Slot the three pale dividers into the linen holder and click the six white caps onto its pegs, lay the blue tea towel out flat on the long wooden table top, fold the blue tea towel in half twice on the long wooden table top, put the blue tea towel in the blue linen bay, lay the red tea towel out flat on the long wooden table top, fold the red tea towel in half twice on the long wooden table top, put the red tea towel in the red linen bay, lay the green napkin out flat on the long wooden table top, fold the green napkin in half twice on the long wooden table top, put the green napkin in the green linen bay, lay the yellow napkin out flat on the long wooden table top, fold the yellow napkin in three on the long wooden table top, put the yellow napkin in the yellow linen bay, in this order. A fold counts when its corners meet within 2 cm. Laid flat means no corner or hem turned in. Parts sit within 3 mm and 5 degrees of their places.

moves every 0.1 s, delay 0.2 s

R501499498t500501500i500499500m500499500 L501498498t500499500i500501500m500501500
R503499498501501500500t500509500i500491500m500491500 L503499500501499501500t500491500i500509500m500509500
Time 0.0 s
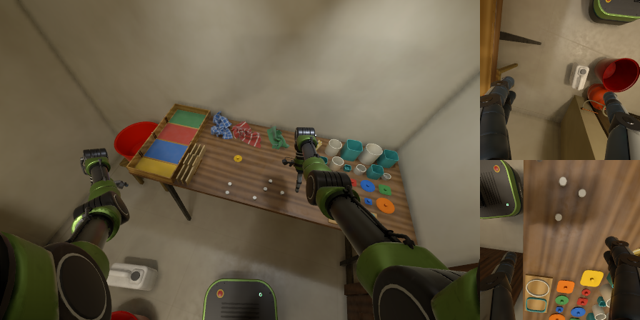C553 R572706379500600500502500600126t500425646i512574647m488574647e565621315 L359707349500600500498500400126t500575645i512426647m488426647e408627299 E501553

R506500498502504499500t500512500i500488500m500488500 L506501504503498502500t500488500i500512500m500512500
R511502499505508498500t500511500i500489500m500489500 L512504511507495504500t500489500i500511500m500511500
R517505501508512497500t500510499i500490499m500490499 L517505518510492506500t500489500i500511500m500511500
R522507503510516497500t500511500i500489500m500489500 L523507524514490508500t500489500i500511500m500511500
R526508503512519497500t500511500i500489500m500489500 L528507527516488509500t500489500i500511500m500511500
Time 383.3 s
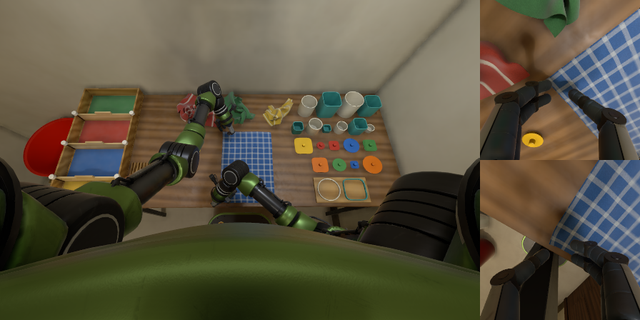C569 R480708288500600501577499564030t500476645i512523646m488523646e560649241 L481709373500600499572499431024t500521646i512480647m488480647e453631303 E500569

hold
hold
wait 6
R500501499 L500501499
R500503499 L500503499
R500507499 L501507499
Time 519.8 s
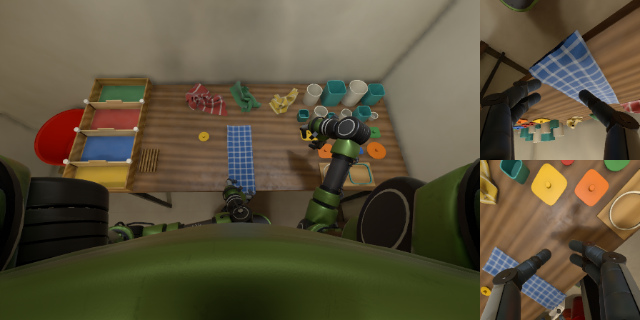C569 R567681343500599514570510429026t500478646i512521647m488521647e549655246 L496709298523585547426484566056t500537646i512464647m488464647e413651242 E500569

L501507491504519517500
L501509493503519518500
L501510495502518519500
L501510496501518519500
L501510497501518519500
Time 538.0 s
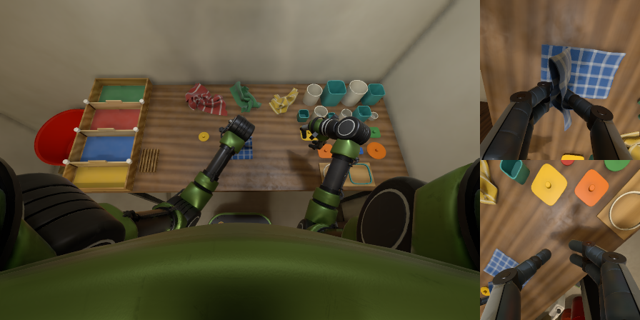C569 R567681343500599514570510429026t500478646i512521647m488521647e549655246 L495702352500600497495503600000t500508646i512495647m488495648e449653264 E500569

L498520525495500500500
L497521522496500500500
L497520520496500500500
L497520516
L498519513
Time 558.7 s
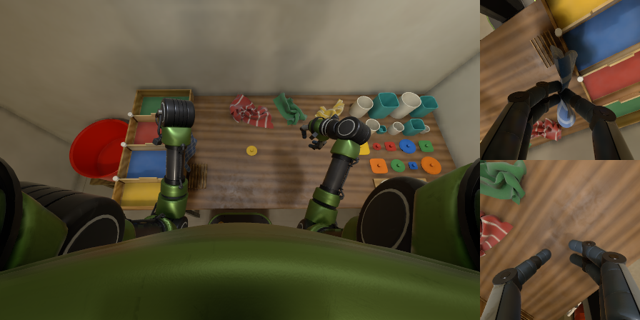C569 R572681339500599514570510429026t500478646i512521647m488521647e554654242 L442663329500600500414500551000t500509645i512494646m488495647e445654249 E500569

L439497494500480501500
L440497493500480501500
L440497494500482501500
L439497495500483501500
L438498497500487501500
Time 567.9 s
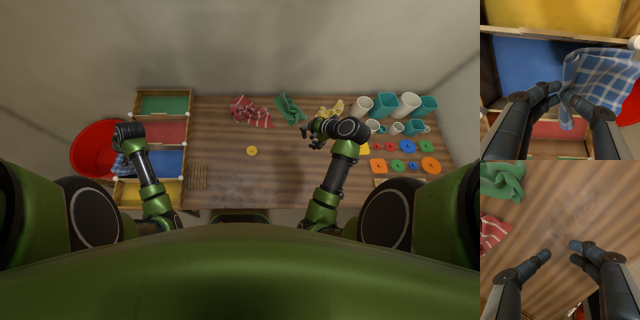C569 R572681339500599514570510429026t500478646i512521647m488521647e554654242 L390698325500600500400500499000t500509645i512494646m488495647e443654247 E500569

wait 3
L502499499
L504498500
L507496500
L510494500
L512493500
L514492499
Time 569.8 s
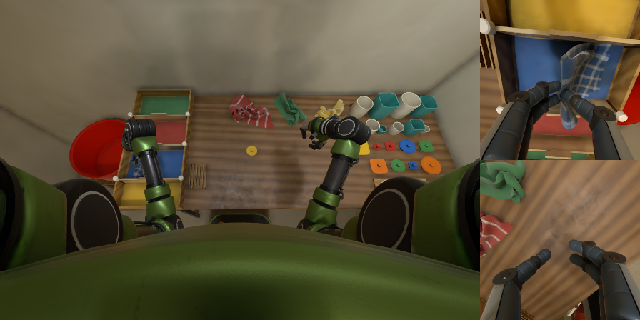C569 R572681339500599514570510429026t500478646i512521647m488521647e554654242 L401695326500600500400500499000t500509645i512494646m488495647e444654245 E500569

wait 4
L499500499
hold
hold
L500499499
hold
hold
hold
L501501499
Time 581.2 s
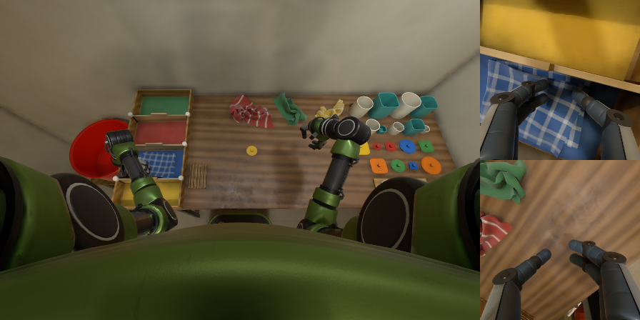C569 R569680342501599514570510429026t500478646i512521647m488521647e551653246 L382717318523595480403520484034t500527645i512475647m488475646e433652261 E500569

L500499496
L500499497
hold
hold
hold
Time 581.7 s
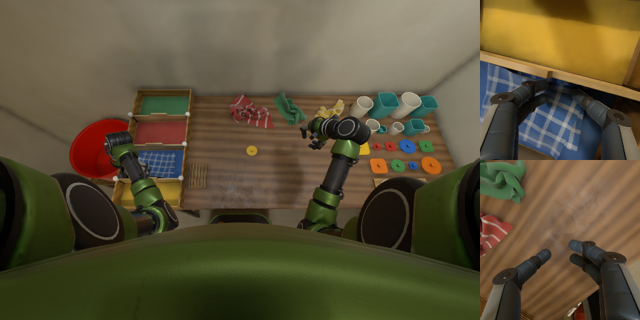C569 R572681339500599514570510429026t500478646i512521647m488521647e554654242 L384718312523595480403520484034t500527645i512475647m488475646e437653255 E500569

L500498499t500503500i500497499m500497500
L500496500
L501493501i500497500
L502491503501501500500
L502490508503503501500
L502491514506506502500
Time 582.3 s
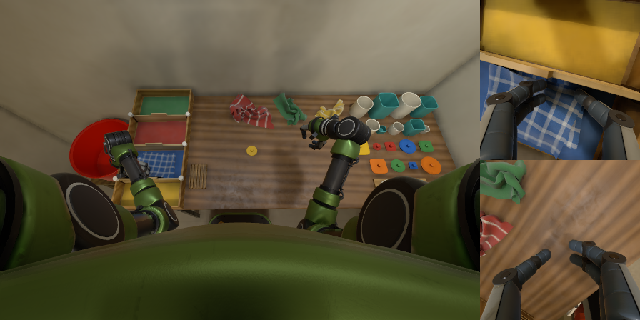C569 R572681339500599514570510429026t500478646i512521647m488521647e554654242 L384717312523595480403520484040t500529645i512472646m488473646e437653255 E500569

L503492521509510504500
L504493527511513505500
L504495530513515506500
L504496532514516506500
L503498532513514505500
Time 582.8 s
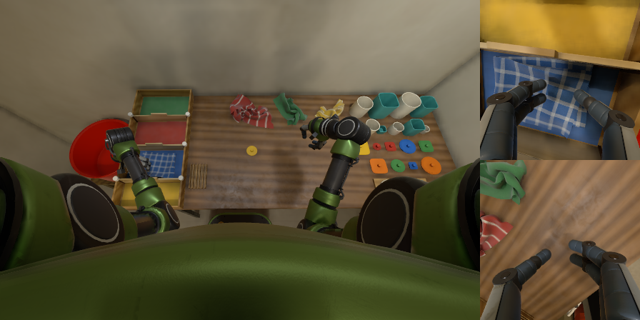C569 R572681339500599514570510429026t500478646i512521647m488521647e554654242 L385714319518597486402517496040t500529645i512472647m488472646e438653255 E500569

L503499533511512504500
L502501532508508503500
L501503530506506502500
L501504524
L501504517
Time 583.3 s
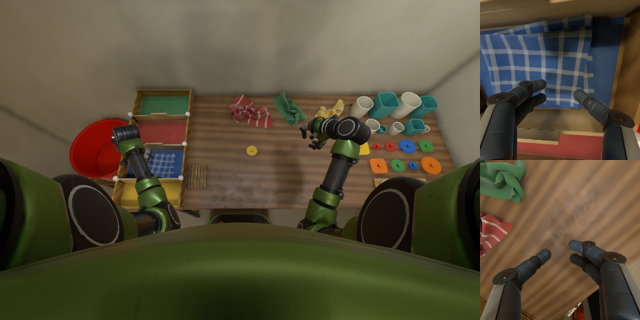C569 R572681339500599514570510429026t500478646i512521647m488521647e554654242 L386713333510599498402511515040t500529645i512472647m488472646e439653255 E500569

L501502510
hold
hold
hold
hold
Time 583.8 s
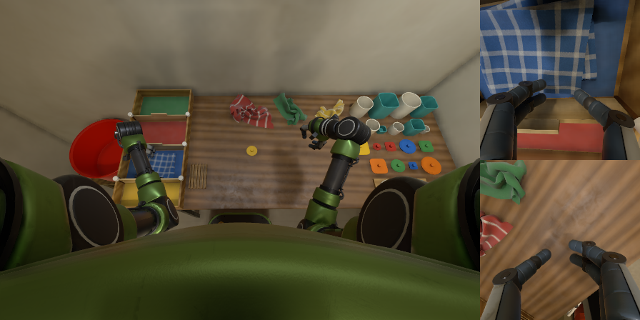C569 R569680342501599514570510429026t500478646i512521647m488521647e551653245 L383714343510600500402510518040t500529645i512472647m488472646e434652263 E500569

L500501499
L500503499
L500506499
L500508500
L500509500
L500509500
L500508500
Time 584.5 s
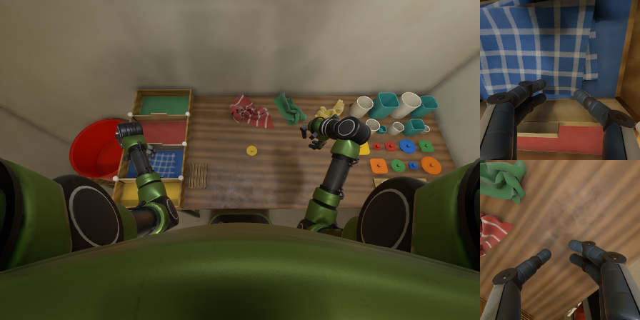C569 R569680342501599514570510429026t500478646i512521647m488521647e551653245 L383715343510600500402510518040t500529645i512472647m488472646e434651263 E500569

L500506500
L500504499
L500503499
hold
hold
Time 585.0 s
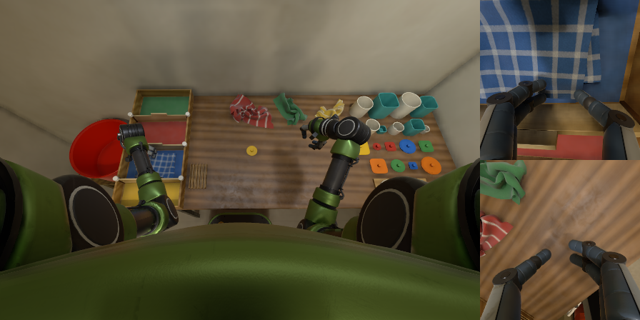C569 R569680342501599514570510429026t500478646i512521647m488521647e551653245 L383719344510600500402510518040t500529645i512472647m488472646e434651264 E500569

Lt500500501
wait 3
L502501499499500498500t500495500i500505500m500505500
L503501499498500497500
L504501499497500496500t500495500i500505500
Lt500495500i500505500m500505500
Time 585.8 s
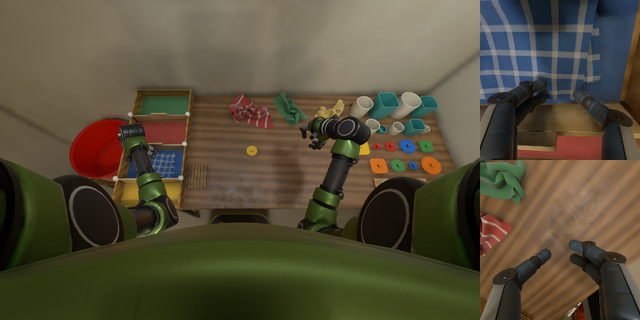C569 R572681339500599514570510429026t500478646i512521647m488521647e554654242 L386720339510599500402510517036t500527646i512473647m488474646e437652259 E500569

L504501498499500497500t500495500i500505500m500505500
L504501498499500497500t500495500i500505500
L504501498499500497500t500495500i500505500m500505500
L504500498499500496500t500496500i500505500m500505500
L503500498499500496500t500496500i500506500
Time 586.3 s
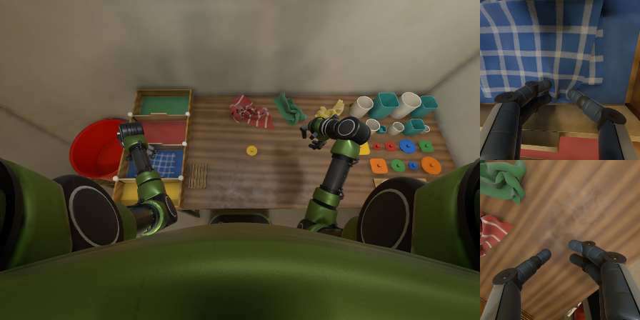C569 R569680342501599514570510429026t500478646i512521647m488521647e551653245 L385719344514599498403514517022t500519645i512480647m488481646e433651265 E500569

L503501498500500496500t500496500i500506500m500505500
L503501498500500496500t500496500i500506499m500505500
L504501498499500495500t500496500i500506499m500505500
L504500498499500494500t500496500i500506500m500505500
L504500498499500493500t500496500m500505500
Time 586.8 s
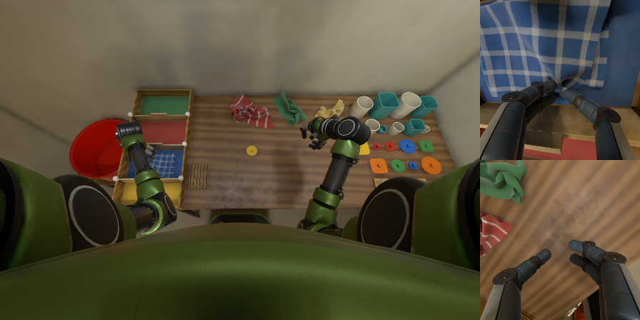C569 R569680342500599514570510429026t500478646i512521647m488521647e551653245 L386719343519598497403519517009t500513645i512487647m488488647e432651266 E500569

L503500499499500493500t500496500i500505500m500505500
L503500499499500493500t500496501i500506500m500505500
L503500499t500496501i500506500m500505500
L503500499t500496500i500506500m500505500
L503499499t500494500m500505500
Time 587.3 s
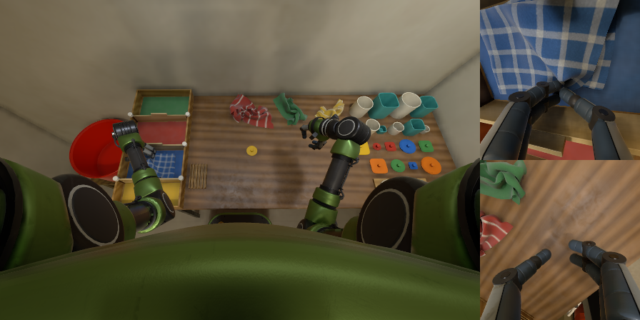C569 R569680342501599514570510429026t500478646i512521647m488521647e551653245 L387719343527596495405527517000t500507645i512494647m488495647e431650267 E500569

Lt500495498i500504498m500503498
Lt500492496i500507497m500506497
Lt500492496
Li500507497m500506498
hold
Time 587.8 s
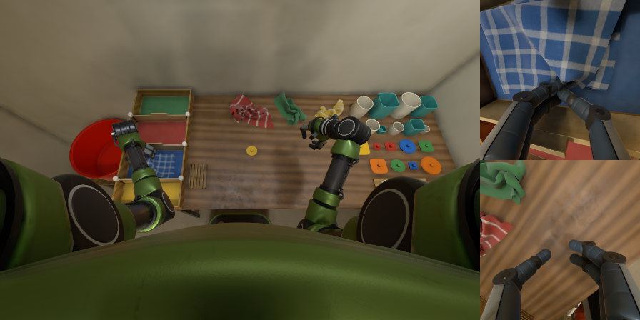C569 R569680342501599514570510429026t500478646i512521647m488521647e551653245 L388719343528596495406529517000t500505646i512497647m488497647e431650268 E500569

hold
L497499498t500494498i500505498m500505498
L494499498t500500499i500499499m500499499
Lt500506499i500493499m500493499
L496499499t500508499i500491499m500491499
Lt500507500m500492500
hold
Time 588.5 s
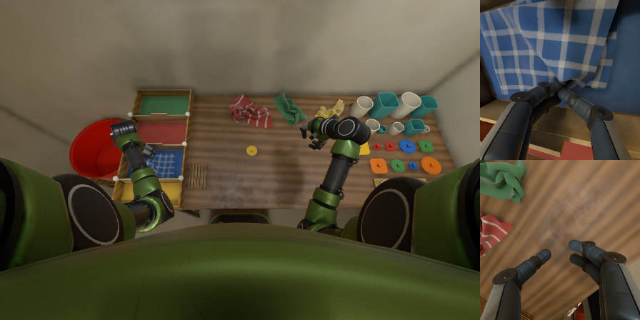C569 R569680342501599514570510429026t500478646i512521647m488521647e551653245 L387719343528596495406529517000t500507645i512494646m488494646e430650268 E500569

hold
Lt500502500
Lt500502501
Lt500502501
Lt500502501
L499500499t500507501i500495500m500495500
L495499499t500510500i500494500m500494500
L490499499t500510500
L487499499t500509501
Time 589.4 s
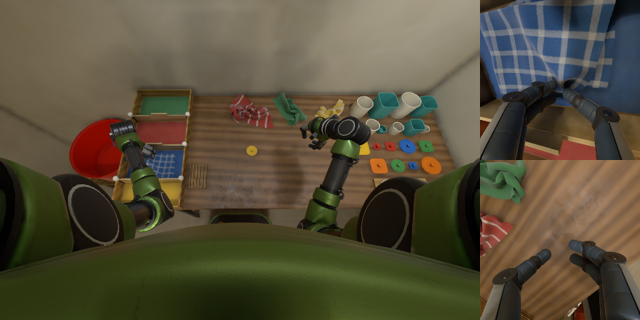C569 R569680342500599514570510429026t500478646i512521647m488521647e551653245 L386719343528596495406529517009t500513645i512487646m488487646e430650268 E500569

L487500499
L488500499t500504501m500501500
L489500499t500497499i500503499m500503499
L489501499t500495499i500504499m500504499
L490500499
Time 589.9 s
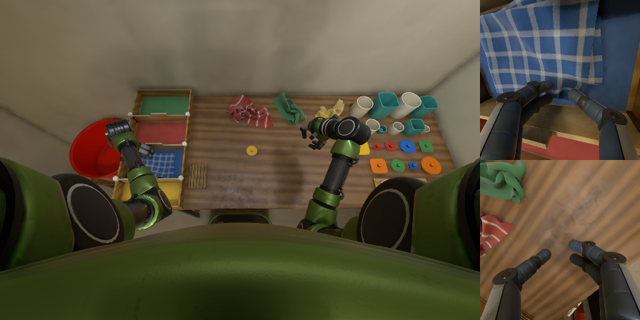C569 R572681339500599514570510429026t500478646i512521647m488521647e554654242 L385719338528596495406529516022t500521645i512482646m488482647e431651265 E500569

L493500499m500503499
Li500502500m500502500
Li500501500m500501500
Lt500501501i500500501m500500501
hold
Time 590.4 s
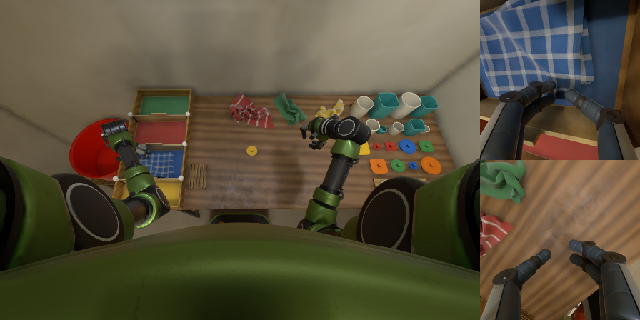C569 R569680342501599514570510429026t500478646i512521647m488521647e551653245 L379719343529596495406529517013t500516644i512486645m488486645e427649271 E500569

L500499499
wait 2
L500499497t500503501i500498500m500498500
L499498496t500506501i500493500m500493500
Lt500508501i500491500m500490500
Lt500508500i500492500
L498499497t500507500
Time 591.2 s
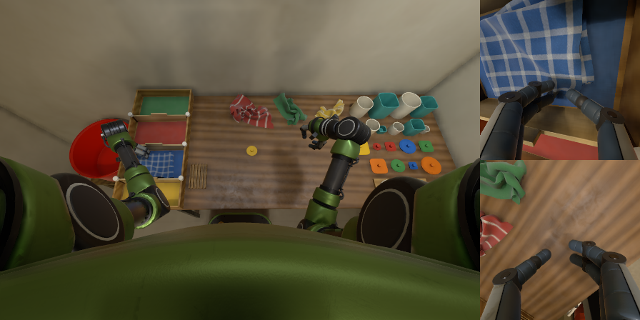C569 R569680342501599514570510429026t500478646i512521647m488521647e551653245 L379718342528596495406529517019t500519645i512482646m488483646e427649270 E500569

L497499497t500506500
L495499496t500505501
L494499496
hold
hold
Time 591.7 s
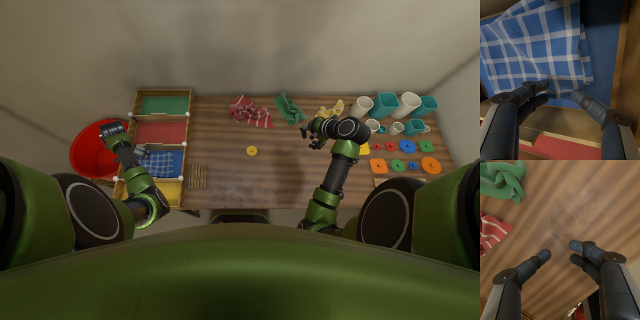C569 R569680342500599514570510429026t500478646i512521647m488521647e551653245 L378718341528596495406529517032t500525645i512476646m488476646e427649270 E500569

L499500499
Lt500502501
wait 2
L500499499t500502501
L501497499
L502494499
L502491498t500501500
L503488498500499501500t500499500
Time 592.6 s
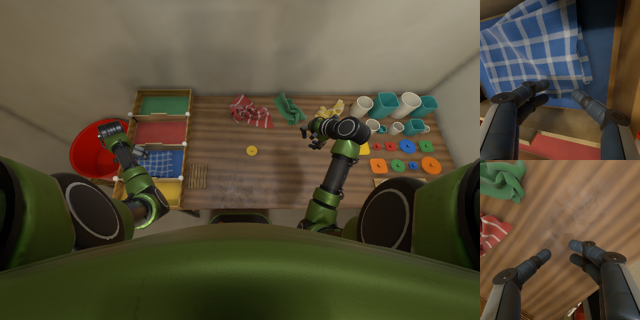C569 R572681339500599514570510429026t500478646i512521647m488521647e554654242 L379718336528596495406529516033t500526646i512476646m488476646e429650266 E500569

L504485496500497503500t500498499
L507483494500494506500
L509482491500492509500
L513482488500489512500
L514481487501487515500
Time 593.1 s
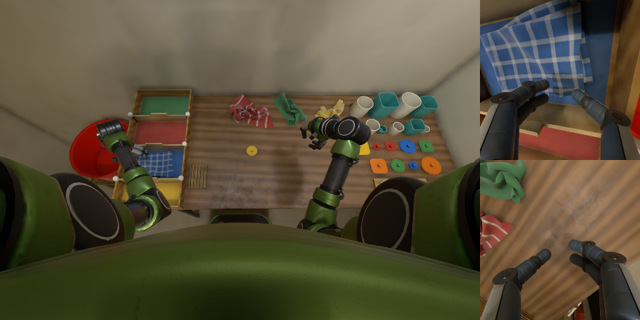C569 R569680342501599514570510429026t500478646i512521647m488521647e551653245 L378713340526597496405526515032t500526646i512476646m488476646e428650268 E500569

L515482486501486516500
L514483486501487515500
L511486488501489512500
L508490492500492509500
L504494495500495506500
